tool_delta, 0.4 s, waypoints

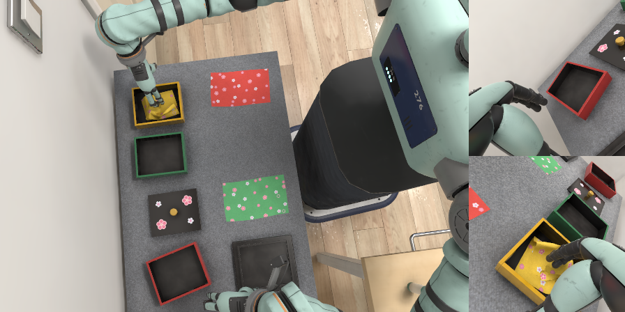R -216 867 378, 9 96 25, 14 24 -96, 81, tips 13 -9 104, 18 87 105, 4 88 105. L -16 784 -124, 1 100 0, 99 -1 14, 81, tips 13 9 103, 18 -88 104, 3 -89 105. Base. Camera 918, -2 98 21, 100 2 0

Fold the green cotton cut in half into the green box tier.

R505494473492496504497t500505501i500497501m499499500 L508497501501500529500t500499500i500502501m500502500 B500500500
